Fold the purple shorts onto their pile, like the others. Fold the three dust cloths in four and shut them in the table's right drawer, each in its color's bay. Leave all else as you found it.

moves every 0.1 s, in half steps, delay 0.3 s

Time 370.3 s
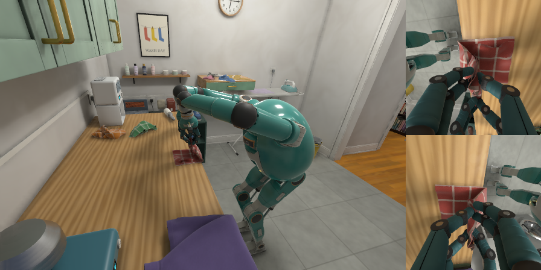C527 R482613475517598493591486539000t500493645i512507647m488504647e491574548 L487614457513598513402514488000t500511645i512493645m488498648e535556399

R483512495503502494500 L483510493501500494500
R477516494505502493500 L478516490500498492500
R473520493505504493500 L476518487500496490500
R471524490505504493500 L476522487500496490500
R471528492506504491500t500511495 L474526487500496490500
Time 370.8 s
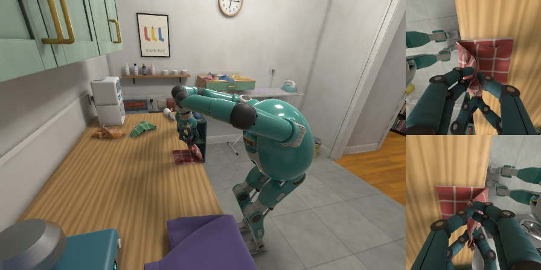C527 R480614474519598494591484538000t500493645i512507647m488504647e491575547 L486615457515598514402516488000t500511645i512493645m488498648e534557400

R473530493506504491500t500512494i500491496m500489495 L476528487500496490500t500492497i500502499m500510495
R473532493505502493500t500514493i500489495m500487494 L478528490500498492500t500490496i500503499m500511494
R477534494503502494500t500516492i500488494m500486493 L481530490499498494500t500489495i500505498m500513493
R480534496503502496500t500518491i500486493m500485492 L483530491501500496500t500487494i500506498m500514493
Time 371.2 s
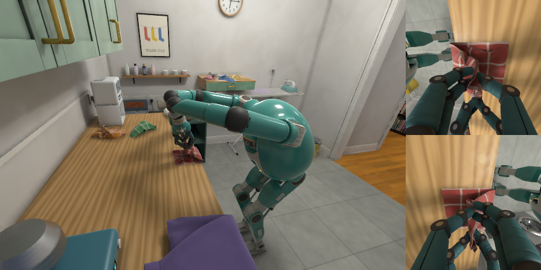C527 R474619472526597498591477535000t500493645i512507647m488504647e490578540 L480620454522597514404524485000t500511645i512493645m488498648e530562404

R482532497502500498500t500519490i500485493m500483492 L485530491501500496500t500485493i500507497m500516492
R484532497502500498500m500483491 L488528490t500484492i500508496m500517491
R486530499 L492526490
R490524500 L493522493500500500500t500484492
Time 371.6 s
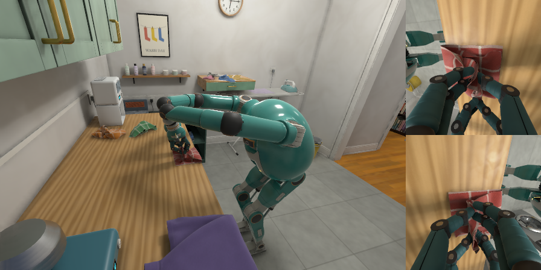C527 R469626471531595500590471532000t500493645i512507647m488504647e491582533 L476627453527595515406529484000t500510644i512494644m488498648e526568409

R494512501500500500500 Li500508496
L499504496
R499502504502500500500
hold
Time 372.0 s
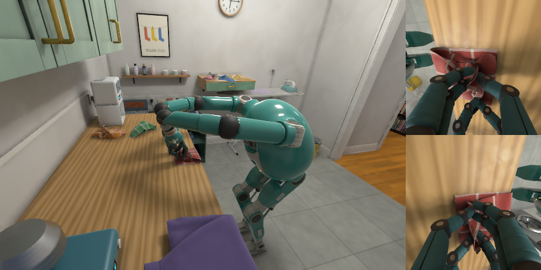C527 R467632470532595500590470532000t500493645i512507647m488504647e491585530 L474632451528595515406531485000t500510644i512494644m488498648e525572410

hold
R498500502499500506500t500517490i500487493m500485492e498490512 L501500496499500504500t500485493i500507497m500516492
R498498502496500509500t500507495i500495496m500495495 L501498496498500510500t500493496i500500499m500505495
R497498504495500513500t500493499i500507499m500509498 L501496496495498513500t500505500i500491502m500490498
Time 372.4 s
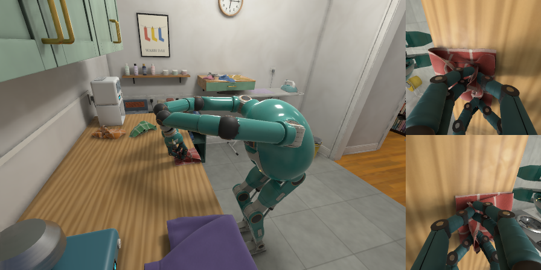C527 R467633470532595501589469533000t500493645i512507647m488504647e491585529 L474633451528595515406531485000t500510644i512494644m488498648e525572410

R497498504495502515500t500487501i500512500m500515500 L499498496497498516500t500510501i500488502m500484499
R498498502495502517500t500486502i500512501m500515501 L498496498497500518500t500512502i500488502m500484500
R498498498495500517500t500491501i500508501m500510501 L498496500497500518500t500507501i500493501m500490500
R498498498492498519500t500497500i500503500m500504500 L496498499496500520500m500496500
